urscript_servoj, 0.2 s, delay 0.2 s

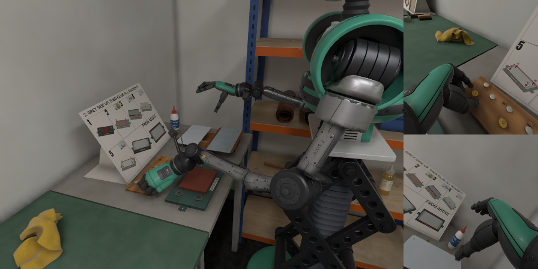R joints -20 18 8 129 6 -25 13, 477 -279 208, 71 -1 -70, 70 0 71, 96, tips 15 -12 123, 21 106 124, 4 106 125, -13 107 122, -28 104 102. L joints 16 13 -31 84 -28 -56 118, 581 142 29, 58 -33 -74, -50 -87 -1, 13, tips 15 -27 125, 15 -67 125, 6 -44 74, -10 -41 66, -22 -39 60. Torso joints 347. Base. Camera 178 829 579, 26 -87 -43, -96 -28 -1
servoj([-0.3489, 0.3054, 0.1315, 2.2444, 0.1095, -0.4372, 0.2266]) # right
rq_move(0) # right
set_thumb([0.015, -0.012, 0.123]) # right
set_index([0.021, 0.106, 0.124]) # right
set_middle([0.004, 0.106, 0.125]) # right
set_ring([-0.013, 0.107, 0.122]) # right
set_little([-0.028, 0.104, 0.102]) # right
servoj([0.2758, 0.2229, -0.5496, 1.4593, -0.4903, -0.9795, 2.0650]) # left
rq_move(220) # left
set_thumb([0.015, -0.027, 0.125]) # left
set_index([0.015, -0.067, 0.125]) # left
set_middle([0.006, -0.044, 0.074]) # left
set_ring([-0.010, -0.041, 0.066]) # left
set_little([-0.022, -0.039, 0.060]) # left
set_torso([0.347])
set_base([0.000, 0.000, 0.0000])

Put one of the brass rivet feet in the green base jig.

servoj([-0.3485, 0.3058, 0.1315, 2.2445, 0.1099, -0.4382, 0.2266]) # right
servoj([0.2929, 0.2081, -0.5550, 1.4184, -0.4994, -0.9637, 2.0777]) # left
rq_move(222) # left
set_thumb([0.015, -0.029, 0.125]) # left
set_index([0.015, -0.065, 0.125]) # left
set_little([-0.021, -0.039, 0.059]) # left
